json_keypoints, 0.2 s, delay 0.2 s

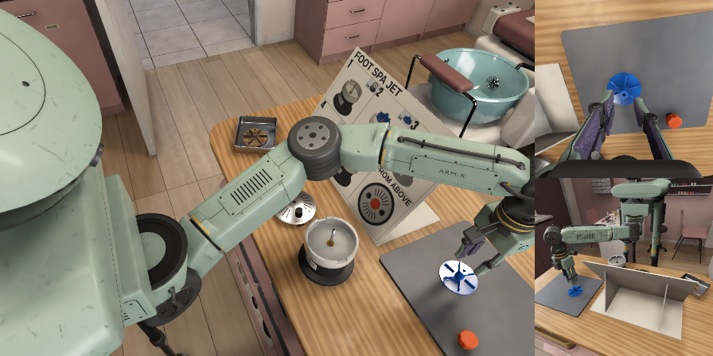R 818 -160 96, 0 0 -100, -11 -99 0, 32. Base. Camera 294 -310 752, 25 60 -76, 92 -39 0
{"arm": {"points": [818.7, -159.9, 215.8, 821.3, -134.2, 95.8, 815.6, -185.4, 95.8]}, "base": [0.0, 0.0, 0.000]}

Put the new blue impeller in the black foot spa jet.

{"arm": {"points": [818.5, -159.7, 195.4, 821.0, -136.6, 75.4, 815.8, -182.9, 75.4]}, "base": [-0.1, 0.0, 0.000]}
